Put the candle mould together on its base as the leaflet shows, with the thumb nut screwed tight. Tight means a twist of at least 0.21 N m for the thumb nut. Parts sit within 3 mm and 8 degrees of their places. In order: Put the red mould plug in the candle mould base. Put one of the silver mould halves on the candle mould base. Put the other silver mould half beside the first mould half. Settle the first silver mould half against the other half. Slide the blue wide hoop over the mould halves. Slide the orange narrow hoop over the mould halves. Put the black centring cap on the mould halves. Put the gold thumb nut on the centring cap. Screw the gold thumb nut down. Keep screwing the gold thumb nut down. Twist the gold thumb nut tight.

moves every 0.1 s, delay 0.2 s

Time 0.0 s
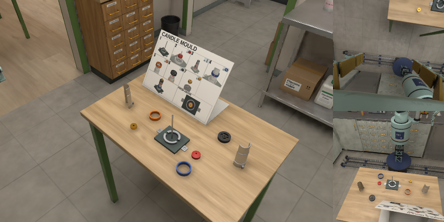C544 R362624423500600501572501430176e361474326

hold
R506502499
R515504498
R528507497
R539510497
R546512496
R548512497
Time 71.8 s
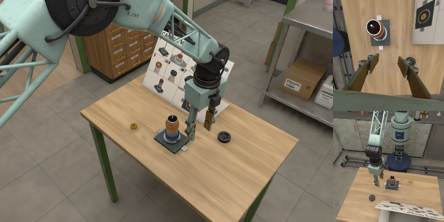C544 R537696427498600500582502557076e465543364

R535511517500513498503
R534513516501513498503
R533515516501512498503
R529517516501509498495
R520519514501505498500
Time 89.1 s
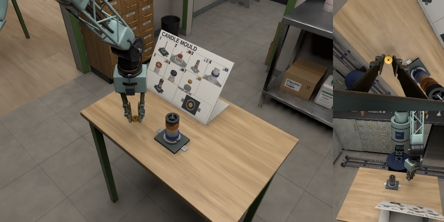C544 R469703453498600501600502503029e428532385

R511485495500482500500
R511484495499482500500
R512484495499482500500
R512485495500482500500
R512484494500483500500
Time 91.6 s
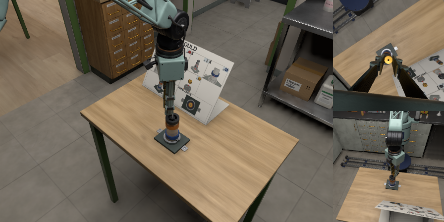C544 R505676439499600499484501599029e442523366

R501505499
R500501500500499499500
hold
hold
hold
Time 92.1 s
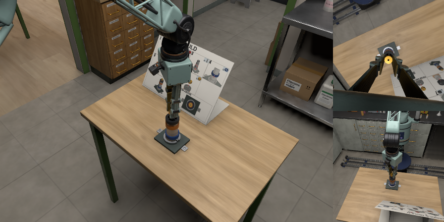C544 R508678438499600499473501596029e444525366

R500500500
R500501501
R500501501500500501500
R500501501
R501502501
R501503501
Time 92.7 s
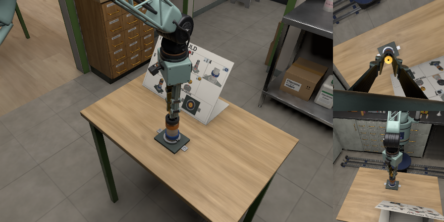C544 R508678438500600499473501596029e444525366

R501503500
hold
R500502500
R500502500
R500503500
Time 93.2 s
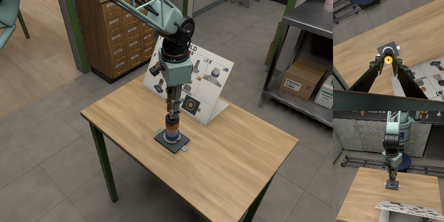C544 R509679438499600499473501596029e445526367

R500500500
hold
hold
hold
hold
hold
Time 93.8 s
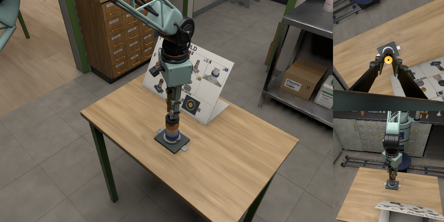C544 R509680438499600499473501596029e445526367

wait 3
R499500500
R499501499
hold
R500502500
hold
R500502500
R500501500
R500501500
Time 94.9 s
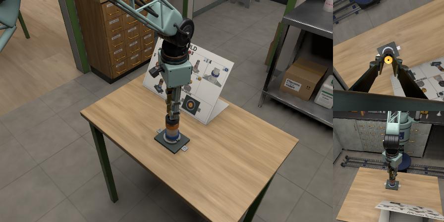C544 R509681438499600499473501596029e445526367

R500501500
R500502500
hold
R500502500
hold
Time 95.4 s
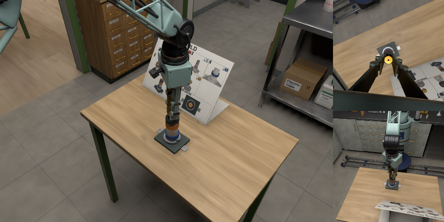C544 R509681438499600499473501596029e445527367

R500502500
R500500500
hold
hold
hold
hold
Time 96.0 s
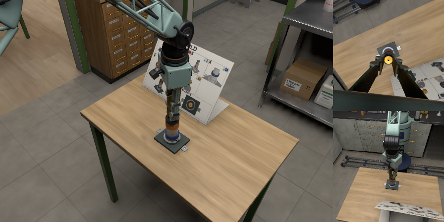C544 R509682438499600499473501596029e446527367

hold
R500500501500500500490
hold
hold
hold
R500500500
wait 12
R500499500500503500500
R500500500500509500500
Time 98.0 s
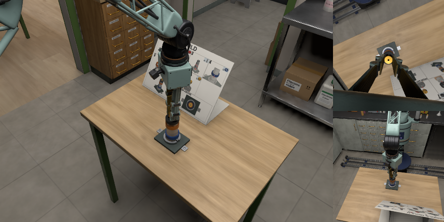C544 R509682438499600499473501596029e446527367

R500500500500514500500
R500500500500515500500
R500500500500516500500
R500500500500516500500
R500500500500515500500
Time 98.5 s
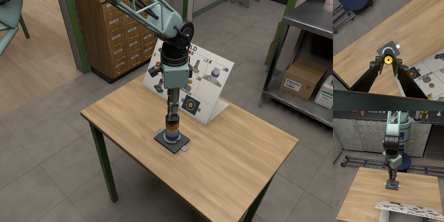C544 R509682438499600499493501600029e446527367

R500500500500515500500
R500500500500515500500
R500500500500515500500
R500500500500516500500
R500500500500516500500
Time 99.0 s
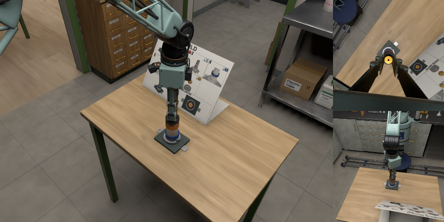C544 R509682438499600499522501598029e446527367

R500500500500515500500
R500500500500515500500
R500500500500515500500
R500500500500515500500
R500500500500516500500
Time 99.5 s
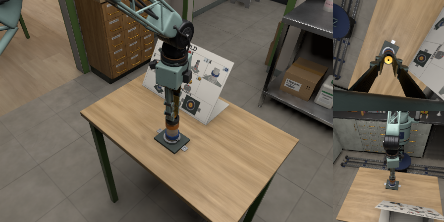C544 R508682438499600500549501587029e445527367

R500500500500516500500
R500500500500512500500
R500499500500506500500
hold
hold
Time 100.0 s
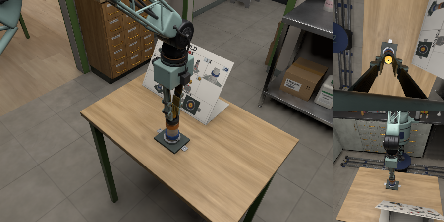C544 R508682438499600500569501572029e445527367

R500499500500502500500
R500500500500513500500
R500500500500527500500
R500499500500535500500
R500499500500536500500
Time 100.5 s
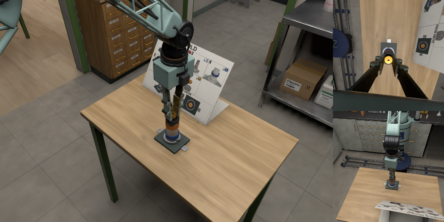C544 R508682438499600500579501562029e445527367

R500499500500536500500
R500499500500536501500
R500499500500536501500
R500499500500536500500
R500499500500536500500
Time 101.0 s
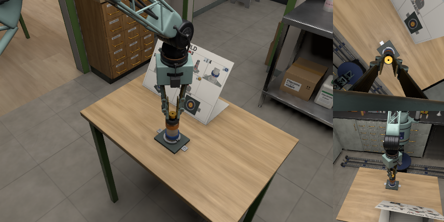C544 R508682437499600501600501498029e445527367

R500499500500535501500
R500499500500535501500
R500499500500536500500
R500499500500536500500
R500499500500536500500
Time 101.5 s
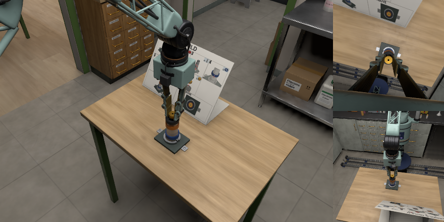C544 R508682438499600501577501437029e446527367

R500499500500536500500
R500499500500536500500
R500499500500536501500
R500499500500536500500
R500499499500535500500
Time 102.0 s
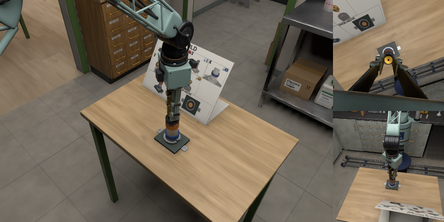C544 R508682438500600501520501402029e445527367

R500499500500535500500
R500499500500536501500
R499499500500536500500
R500499500500536500500
R500499500500536500500
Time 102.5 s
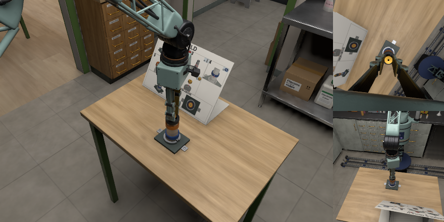C544 R508682438500600501455501411029e446527367

R500499500500536500500
R499499500500536500500
R500499499500536500500
R500499499501536500500
R500499499500536500500
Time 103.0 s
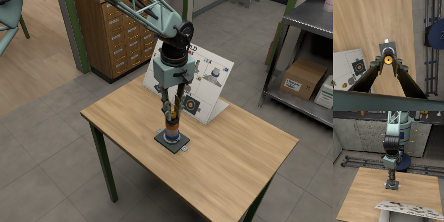C544 R508682438501600500409501459029e445527367

R500499500500536500500
R499499500500534500500
R500499500500522500500
hold
hold
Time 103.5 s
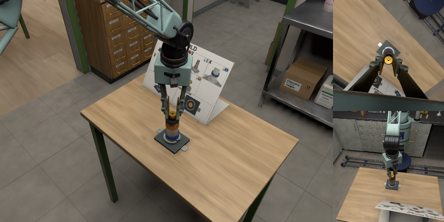C544 R508683438501600500402501522029e445527367

hold
R500500500500500500516
hold
hold
hold
hold
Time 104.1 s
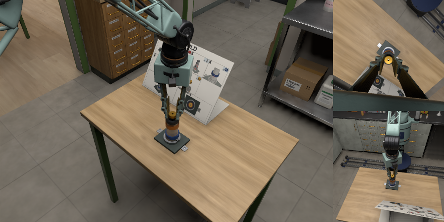C544 R508683439501600499403501525034e445527367

hold
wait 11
R500500500500494500500
R500500500500482500500
R500500500500473500500
R500500500500469500500
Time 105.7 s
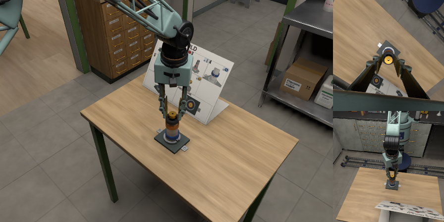C544 R508683439501600499402501518045e445527367

R500500500500469500500
R500500500500469500500
R500500500500469500500
R500500501500469500500
R500500501500470500500
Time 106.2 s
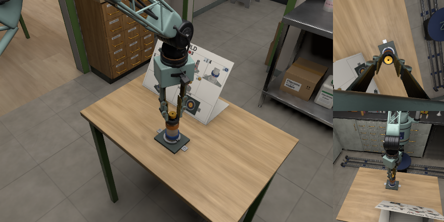C544 R508683438501600500408501461045e445527367

R500500500500470500500
R500500500500469500500
R500500500500469500500
R500500500500470500500
R500500499500470500500
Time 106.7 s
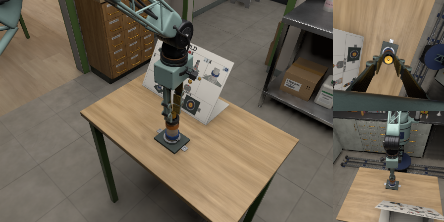C544 R507682438501600501444501417045e445527367

R500500500500469500500
R500500500500469500500
R500500500500469500500
R500500500500469500500
R500500500500469500500
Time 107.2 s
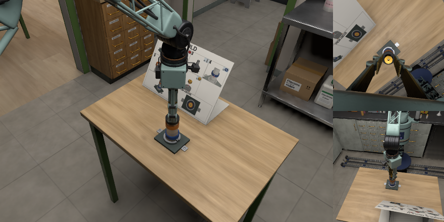C544 R507683438501600501499501400045e445527367

R500500500500470500500
R500500500500470500500
R500500500500469500500
R500500500500469500500
R500500499500470500500
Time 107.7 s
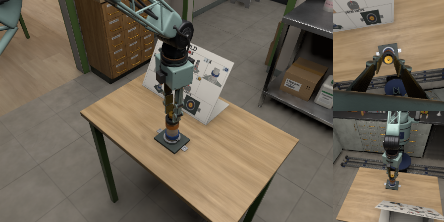C544 R507682438500600502549501413045e445527367

R500500500500470500500
R500500500500469500500
R500500500500469500500
R500500500500475500500
R500500501500487500500
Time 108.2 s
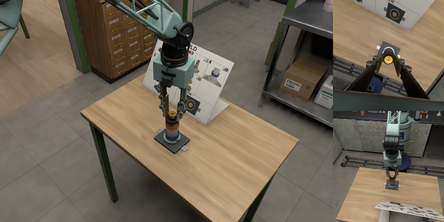C544 R508682437499600501589501454045e446527367

hold
hold
hold
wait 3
R500500500500500500460
R500500500500500500460
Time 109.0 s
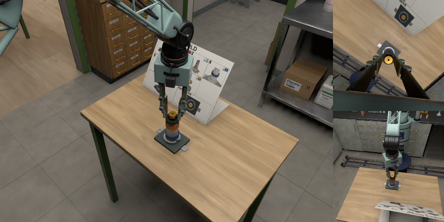C544 R508682437499600501597501476045e446527367

R500500500500500500460
R500500500500500500461
hold
hold
hold
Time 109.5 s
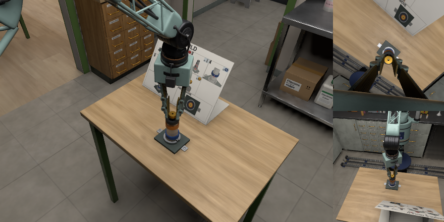C544 R508682437499600501597501476029e446527367

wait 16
R500500500500507500500
R500500500500521500500
R500500500500532500500
R500500500500536500500
R500500500500536500500
R500500500500536500500
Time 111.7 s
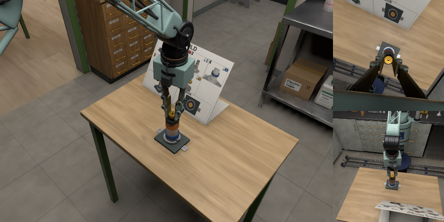C544 R508682438499600501583501444029e445527367

R500500499500537500500
R500500499500536500500
R500500500500536500500
R500500500500536500500
R500500500500536500500
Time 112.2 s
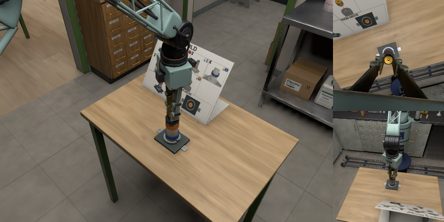C544 R507683438500600501536501407029e445527367

R500500499500536500500
R500500499500536500500
R500500499500536500500
R500500500500536501500
R500500500500536500500
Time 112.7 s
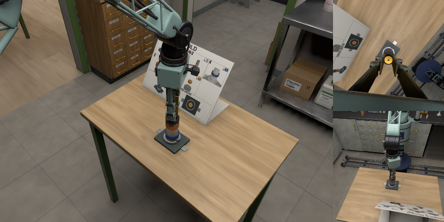C544 R507683438501600501463501407029e445527367

R500500500500536500500
R500500500500536500500
R500500500500536500500
R500500500500536500500
R500500500500536500500
